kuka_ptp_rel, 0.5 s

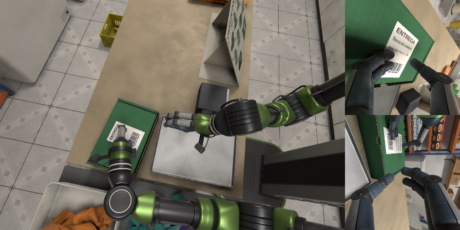R joints -34 16 113 -14 -106 26, 612 26 172, 91 3 -41, 41 1 91, 14, tips 0 -25 145, 12 6 146, -12 6 145. L joints 5 36 65 75 -77 102, 749 97 108, 25 -56 -79, 26 -74 62, 29, tips 0 23 146, 12 -24 147, -12 -23 147. Torso joints 553. Base. Camera 590 201 727, 3 -34 -94, -97 -24 5

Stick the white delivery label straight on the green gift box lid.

R: PTP_REL {A1 2.55, A2 -7.32, A3 7.76, A4 0.37, A5 5.70, A6 -4.48}
R: GRIP(14.6)
L: PTP_REL {A1 0.20, A2 -3.09, A3 5.05, A4 -0.38, A5 -0.72, A6 1.93}
L: GRIP(33.5)
L: SET_index({index_x 0.0, index_y 1.3, index_z -0.3})
L: SET_middle({middle_x 0.0, middle_y 1.5, middle_z -0.4})
